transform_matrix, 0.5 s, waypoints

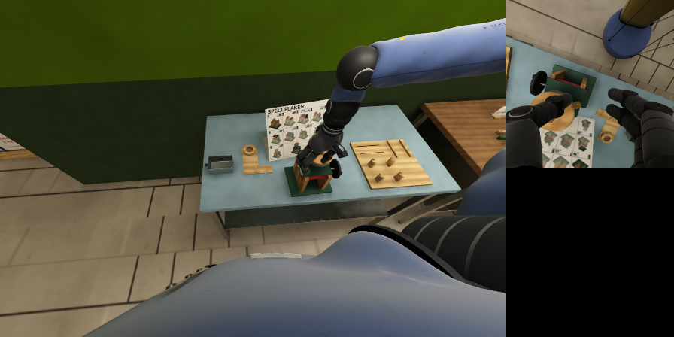R 472 -335 305, 0 0 -100, -18 98 0, 60, tips 0 -42 176, 15 40 178, -15 40 178. Base. Camera 125 -23 894, 53 -11 -84, -20 -98 0
matrix: -0.984 -0.179 -0.003 0.472 -0.179 0.984 -0.005 -0.335 0.004 -0.004 -1.000 0.305; gripper: 0.060; thumb: 0.000 -0.042 0.176; index: 0.015 0.040 0.178; middle: -0.015 0.040 0.178
base: 0.000 0.000 0.000

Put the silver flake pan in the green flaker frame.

matrix: -0.984 -0.179 -0.003 0.473 -0.179 0.984 -0.003 -0.336 0.004 -0.003 -1.000 0.305; thumb: 0.000 -0.041 0.176
base: -0.095 0.090 0.000
